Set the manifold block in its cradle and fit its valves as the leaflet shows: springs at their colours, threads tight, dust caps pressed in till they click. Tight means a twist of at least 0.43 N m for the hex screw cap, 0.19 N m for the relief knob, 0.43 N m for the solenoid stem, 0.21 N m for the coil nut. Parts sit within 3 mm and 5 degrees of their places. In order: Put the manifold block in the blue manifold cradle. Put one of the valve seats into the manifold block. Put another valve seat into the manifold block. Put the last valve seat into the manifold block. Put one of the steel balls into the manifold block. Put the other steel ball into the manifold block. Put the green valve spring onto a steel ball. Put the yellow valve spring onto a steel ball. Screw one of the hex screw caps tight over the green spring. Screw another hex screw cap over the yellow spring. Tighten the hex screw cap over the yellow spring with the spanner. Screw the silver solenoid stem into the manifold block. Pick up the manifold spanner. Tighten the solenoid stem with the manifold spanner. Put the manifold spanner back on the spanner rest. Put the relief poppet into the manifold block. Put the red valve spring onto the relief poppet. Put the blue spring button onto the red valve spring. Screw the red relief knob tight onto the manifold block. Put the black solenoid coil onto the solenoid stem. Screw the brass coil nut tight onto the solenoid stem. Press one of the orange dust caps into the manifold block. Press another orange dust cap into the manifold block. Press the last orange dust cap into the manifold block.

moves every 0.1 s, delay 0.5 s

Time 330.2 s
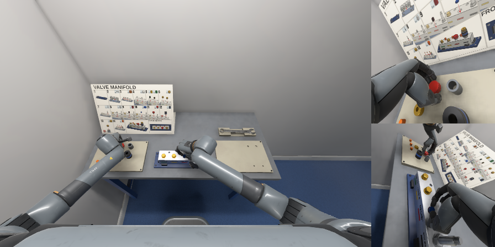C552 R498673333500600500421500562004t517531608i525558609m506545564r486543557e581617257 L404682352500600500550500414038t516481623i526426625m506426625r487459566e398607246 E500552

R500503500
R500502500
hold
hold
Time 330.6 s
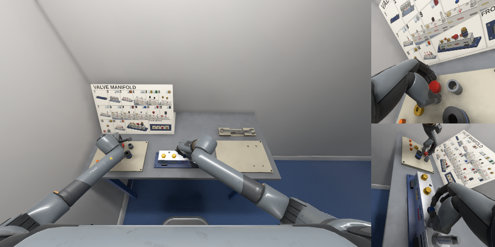C552 R498673334500600500421500562004t517531608i525558609m506545564r486543557e581617257 L404682352500600500550500414038t516481623i526426625m506426625r487459566e398607246 E500552

Rt501503499i500497498 Lt500498500i500503500m500503500
Rt500501499i500499499 Lt500495500i500505500m500505500
Rt500499500i500501500 Li500505500m500505500
Rt500498500i500502500 Lt500496500i500505500m500505500
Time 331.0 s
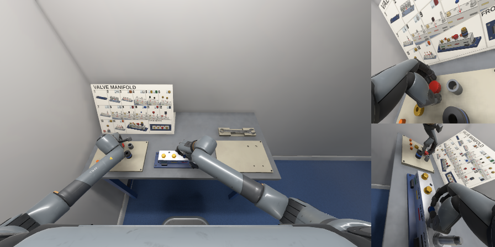C552 R498674334500600500421500562004t517531608i525558609m506545564r486543557e581617257 L404682352500600500550500414038t516481623i526426625m506426625r487459566e398607246 E500552

Rt500497500i500503500 Lt500497500i500504500m500504500
Rt500494500i501508500m500499504r500499504 Li500502499m500502499
Rt500494500i501509500m500499507r500499505 Lt501489498i500504499m500504498r500500498
Rt500496500m500499507r500499505 Lt502482495i499507498m500507497r500500497
Rt500499500m500500505r500499505 Lt502482495i499508498m500508497r500500497
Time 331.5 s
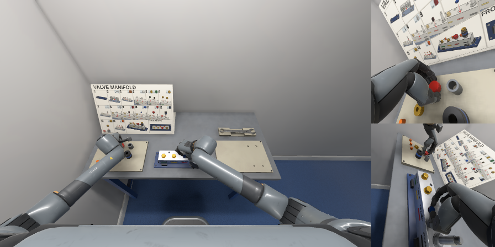C552 R498674334500600500421500562004t517531608i525558609m506545564r486543557e581617257 L404682352500600500550500414030t516477623i526430625m506430625r487459566e398607246 E500552

Rm500500503r500499504 Lt502482495i499510498m500510497r500500497
Rm500500502r500499503 L500499500r500500497
L500494500r500500497
Rm500500501 L500488500r500500497
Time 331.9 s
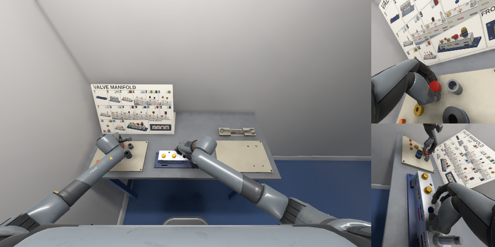C552 R498674334500600500421500562015t517524608i526567609m506544570r487542561e581617257 L404682352500600500550500414027t517475623i525432624m506432624r487459565e398607246 E500552

L500483499
L501478498t501482495r500499497
R501498500 L505468493e487489492
R501494500 L510462486e485487487
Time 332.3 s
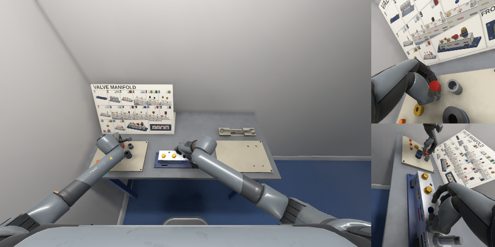C552 R498674334500600500421500562016t517524608i526568609m506544574r487541566e581617257 L404682352500600500550500414025t517474623i525432625m506432624r487459562e398607246 E500552

R500486500 L517464475r500499499e487489479
R500478499 L524469465
R500469499 L526474461
R501462500 L525478463
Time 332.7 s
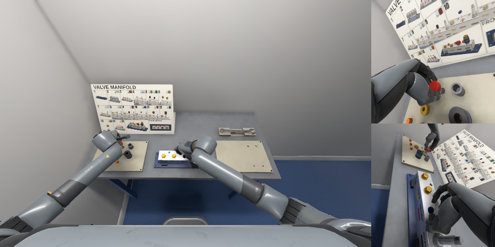C552 R498674334500600500421500562016t517524607i526569609m506544575r487540566e581617257 L404673351500600500550500414025t517474623i525432625m506432624r487459558e396605245 E500552

R507461500500502500500 L520483470
R516466499500506500500 L515489479
R530480498500511500500 L508494489
R542493497500516500500
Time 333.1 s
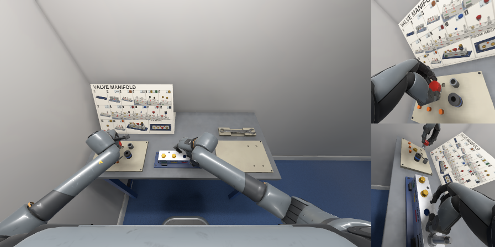C552 R499666333500600500421500562016t517524607i526569609m506544575r487540566e583616257 L412659339500600501550501414025t516474623i525432625m506432625r486458557e390600236 E500552

R547500496499518500500
R548501496500518500500
R548501496500518499500
R547500496500518499500
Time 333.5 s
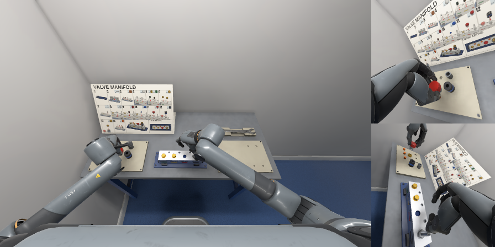C552 R502652333500600500424500565016t517524607i526569609m506544575r487540566e586614258 L419652329500600501550501414025t516474623i525432625m506432625r486458556e390599227 E500552

R547500496500517499500
R548500496500517499500
R548501496500518500500
R547500497500518500500
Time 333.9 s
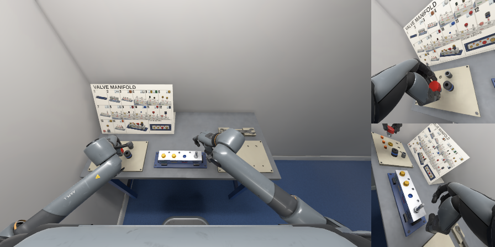C552 R524650332499600500446499584016t517524607i526569609m506544575r487540566e594613245 L420652328500600500550500414025t516474623i525432625m506432625r486458556e390598226 E500552

R545500496500517499500
R541500497500516499500
R532501497500512499500
R523500498500509499500
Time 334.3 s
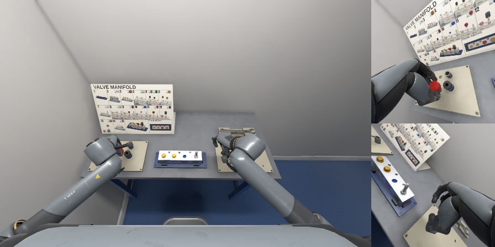C552 R544650330500600500469500595016t517524607i526569609m506544575r487540566e598610231 L420652328500600500550500414025t516474623i525432625m506432625r486458556e390598226 E500552

R512500499
R504500500
R500500500499500500500
hold
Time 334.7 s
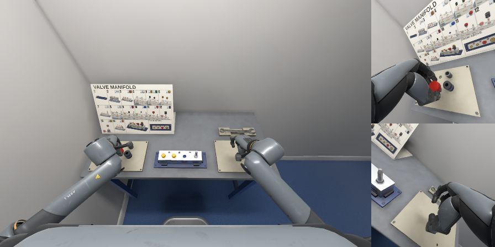C552 R561650329499600500491499600016t517524607i526569609m506544575r487540566e599608221 L420652328500600500550500414025t516474623i525432625m506432625r486458556e390598226 E500552

R500500500
L502500500
L510500500500499500500e502503505
L519501501500497500500
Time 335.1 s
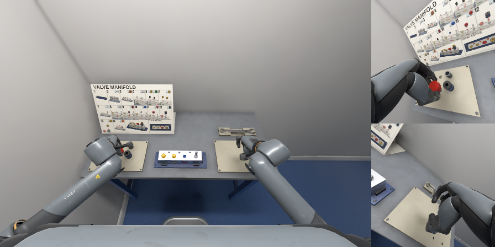C552 R567650328500600501499499600016t517524607i526569609m506544575r487540566e599607219 L420652328500600500550500414025t516474623i525432625m506432625r486458556e390598226 E500552

L530503502500495500500
L540504502500494500500
L546504502500493500500
L550504502500493500500e531525524
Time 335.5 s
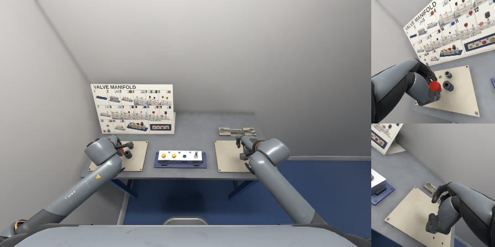C552 R567650328500600500499500600016t517524607i526569609m506544575r487540566e599608219 L421652328500600500551500414025t516474623i525432625m506432625r486458556e390599227 E500552

R500500500 L551505502500492499500e534523525
L551505502500492499500e537521524
L550505502500492500500e540518524
L550504502500493500500e541515523
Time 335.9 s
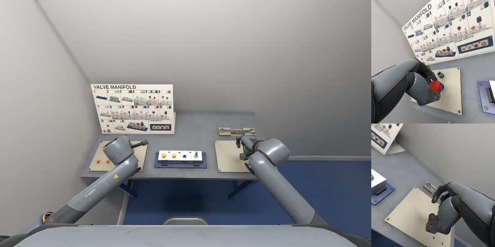C552 R568651328500600500499500600016t517524607i526569609m506544575r487540566e599608219 L432653329500600500556500417025t516474623i525432625m506432625r486458556e396606232 E500552

L551505502500493500500e543512522
L551505502499492500500e544508521
L551505502499492499500
L550504502500493499500
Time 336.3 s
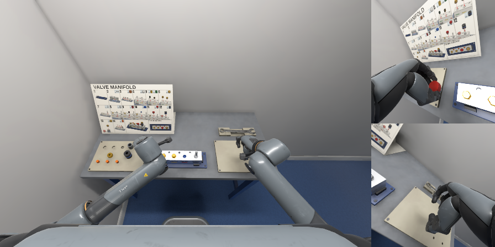C552 R567650328500600500499500600016t517524607i526569609m506544575r487540566e599608219 L457655330500600500566500425025t516474623i525432625m506432625r486458556e411616242 E500552

L546505502500493500500
L540506501500494500500
L527509501500496499500
L513511500
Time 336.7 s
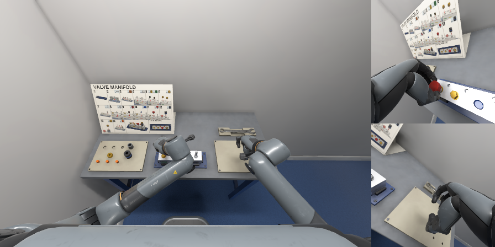C552 R567651328500600500499500600016t517524607i526569609m506544575r487540566e599608219 L479658330500600500575500434025t516474623i525432625m506432625r486458556e429621252 E500552

L503508500
L500505500
hold
L500501500
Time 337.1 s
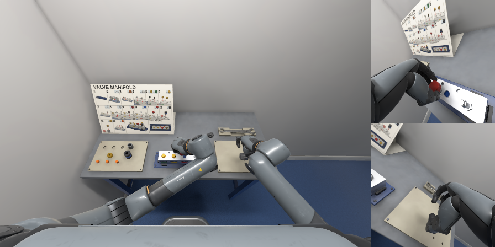C552 R567651328500600500499500600016t517524607i526569609m506544575r487540566e599608219 L496660331499600500580500441025t516474623i525432625m506432625r486458556e448621258 E500552

hold
hold
hold
hold
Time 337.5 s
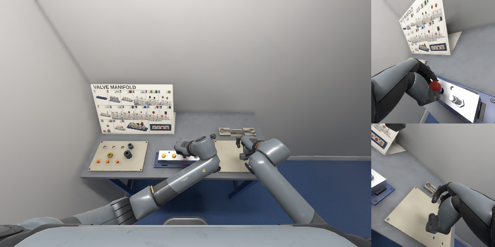C552 R567651328500600500499500600016t517524607i526569609m506544575r487540566e599608219 L499664331500600500581500442025t516474623i525432625m506432625r486458556e451621258 E500552

hold
L500500500
hold
hold
L500502499
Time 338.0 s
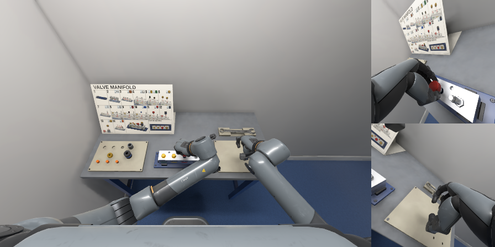C552 R567651328500600500499500600016t517524607i526569609m506544575r487540566e599608219 L499664331500600500581500442025t516474623i525432625m506432625r486458556e451621258 E500552

L500505499
L500506499
L501504500e499500503
L500502500
L500502500
L500502500500499500500
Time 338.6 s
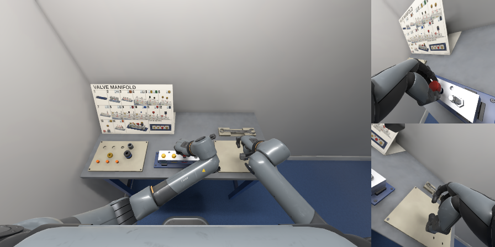C552 R567651328500600500499500600016t517524607i526569609m506544575r487540566e599608219 L499664331500600500581500442025t516474623i525432625m506432625r486458556e451621258 E500552

L500503500
L500503500500500500500
hold
hold
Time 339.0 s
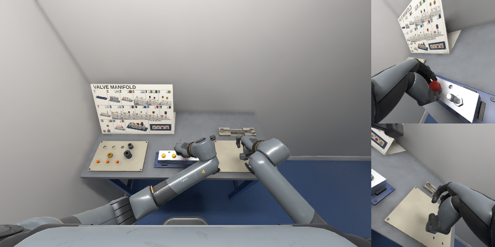C552 R567651328500600500499500600016t517524607i526569609m506544575r487540566e599608219 L499666331500600500581500442025t516474623i525432625m506432625r486458556e451621259 E500552

L500502500t503484496m500509497
L500502500499504500500t503485497i499508498m500508498
L500502500500524500500t503486497
L500502500500545500500t502487497m500507498e448499500
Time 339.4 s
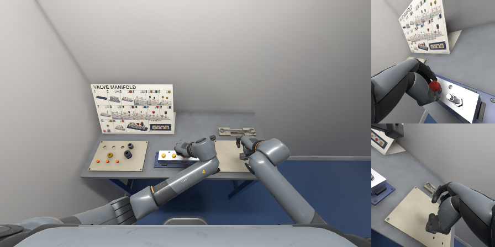C551 R567650328500600500499500600016t517524607i526569609m506544575r487540566e599608219 L499666331500600500582500442025t516474623i525432625m506432624r486458556e451621259 E500552

L500502500500556500500i500507498
L500502500499558500500
L500502500500558500500t501487497m500506498e438478513
L500502500500558500500
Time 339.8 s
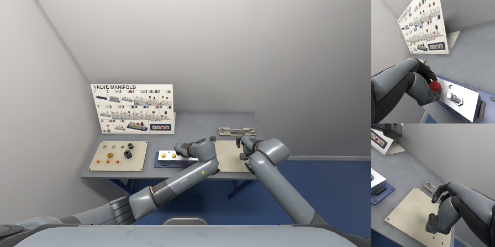C552 R567650328500600500499500600016t517524607i526569609m506544575r487540566e599608219 L499666331500600500580500440025t517474623i525432625m506432624r486458556e450621259 E500552

L500502499499558500500t501487497i500506499
L499502499499558500500e458453536
L499502500499556499500
L500502500499553499500
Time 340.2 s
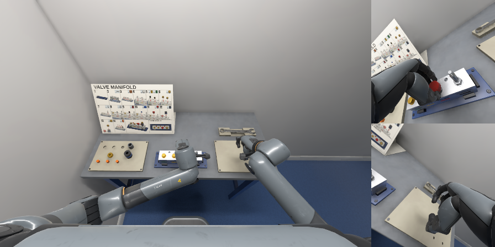C551 R568650328500600500499500600016t517524607i526569609m506544575r487540566e600608220 L500667331500600500508500400026t517475623i525433624m506433624r486458556e427619260 E500552

L499502500499545499500
L499502500499537499500
L499502500499532500500
L498502501500531501500
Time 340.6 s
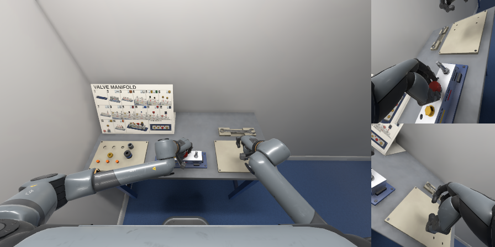C552 R568651328500600500499500600016t517524607i526569609m506544575r487540566e600608219 L499667331499600500430500429026t517475623i525433625m506433624r486458556e406603271 E500552

L498502501500532501500e521486520
L499502501499534500500e518510507
L499502501499536500500
L498502501499543500500t499488497
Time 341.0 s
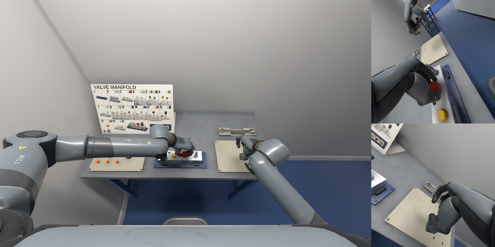C552 R567651328500600500499500600016t517524607i526569609m506544575r487540566e599608219 L499667331500600500401500484026t517475623i525433625m506433624r486458556e403580292 E500552

L499502501500551501500
L499502501500556501500
L500502501500558501500e554502514
L500502501500558501500
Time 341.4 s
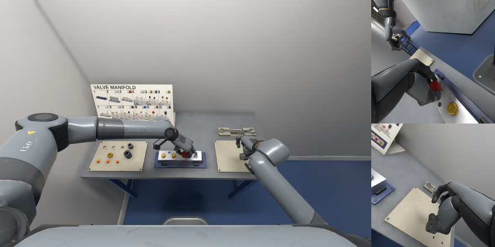C551 R567651328500600500499500600016t517524607i526569609m506544575r487540566e599608220 L498667331500600501403500525026t518475623i525432625m506433624r486458556e410573301 E500552

L500502501500558501500e552498507
L500502501500558501500
L501502500500558501500e537495501
L501502500501558501500
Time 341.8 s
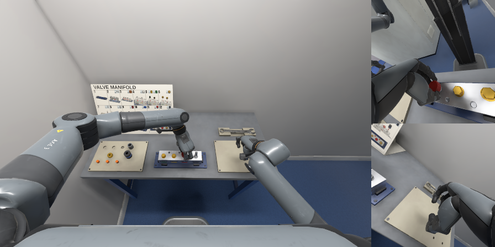C552 R567651328500600500499500600016t517524607i526569609m506544575r487540566e599608219 L498667331500600501443500582026t517475623i525432625m506432624r486458556e426578305 E500552

L501502500501558501500
L501502499500542501500e511492502
hold
L501502499500504500500
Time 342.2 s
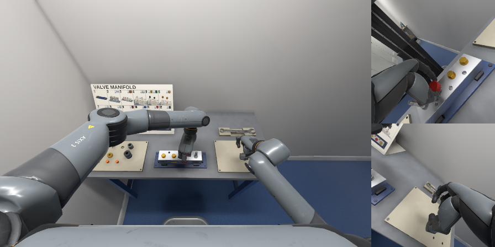C552 R567651328500600500499500600016t517524607i526569609m506544575r487540566e599608219 L498667332501600500525500597026t516475623i525432625m506432624r486458556e446577309 E500552

hold
Lt500489498m500505499
L500501499t500495499i500503499m500502499
L500499500t500501500i500499500m500499500
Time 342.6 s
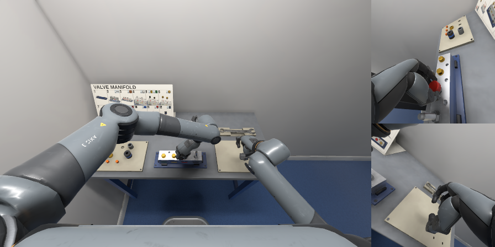C551 R567651328500600500499500600016t517524607i526569609m506544575r487540566e599608219 L499667332500600500586500550026t517475623i525432625m506432624r486458556e454573310 E500552

hold
Lt500501500i500498500m500498500
Lt500502500i500498500m500498500
Lt500503500i500497500m500497500
L500500500500483500500i500498500m500498500
